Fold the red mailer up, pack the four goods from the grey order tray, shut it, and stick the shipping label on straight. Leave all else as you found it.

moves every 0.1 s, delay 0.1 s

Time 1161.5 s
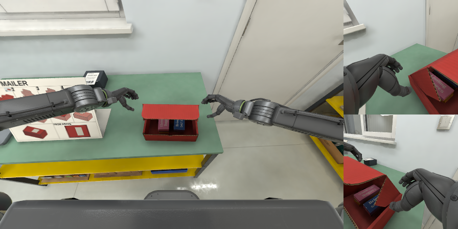C555 R537608334437577507477473594053t513506604i518572605m503572605r489572602l477574592e624558263 L458608343546589503487510401050t512492604i517429605m503429605r490429602l477427592e379553272 E500554

R500485498497499500500e500481505 L504498517500516510500
R499485498497499499500 L506500517501519509500
R499485498497499499500 L506501518502521509500
R500486498496499499500 L506501517502521509500
R501486498496499499500 L506501517502522509500
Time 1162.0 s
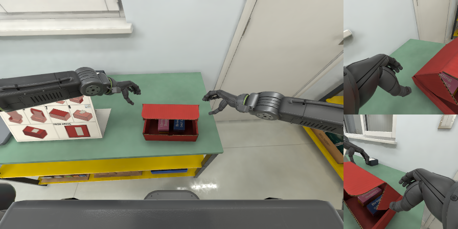C555 R537602334437578502476478595053t513506604i518572605m503572605r489572602l477574592e624550264 L459608350531595494466505406050t512492604i517429605m503429605r490429602l477427592e384548281 E500554

R499486498e499492501 L507501517502522509500
R496487497497499500500 L508502517502522509500e521501523
R493489497 L510503515503522507500
R491489497499499500500 L512505513503522505500
R490490497 L514507511504523502500
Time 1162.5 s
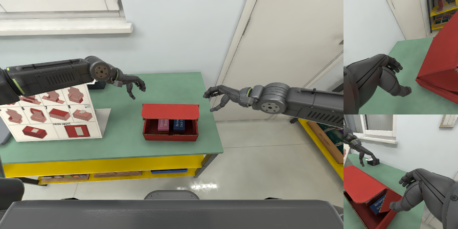C555 R537597333438578497474483595053t513506604i518572605m503572605r489572602l477574592e623546264 L461608358515598489438501422050t512492604i517429605m503429605r490429602l477427592e392547290 E500554

R490491496500499499500 L515509508505523501500
R489491496 L515511507505523500500
R489491496499499499500 L516511507505523500500
R489491496 L517511507505523500500
R489491497 L517510507505523500500e526514517
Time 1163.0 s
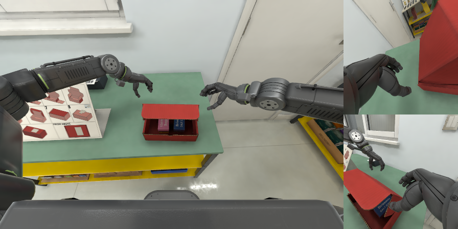C555 R532593332439579496473484595053t513506604i518572605m503572605r489572602l477574592e623545266 L467612362510599490415503447050t512492604i517429605m503429605r490429602l477427592e400555297 E500554

R489491496500499500500 L517511507505523500500
R489491496 L517512506504523500500
R489491496500499499500 L518516505504522499500
R490491496 L520519504503522497500
R490490496499499499500 L522522503502522495500
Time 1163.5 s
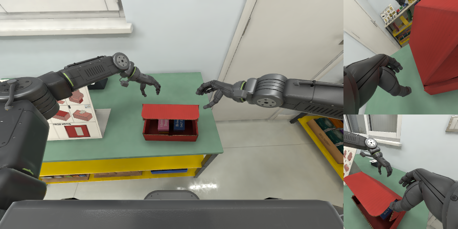C555 R528589331439579495472485595053t513506604i518572605m503572605r489572602l477574592e621544268 L475618366507600493402506479050t512492604i517429605m503429605r490429602l477427592e412561304 E500554

R490491497 L523522503502522494500
R491491497 L520519501502519495500
R493493497 L516515500502515496500
R495495497 L509509499501510498500
hold
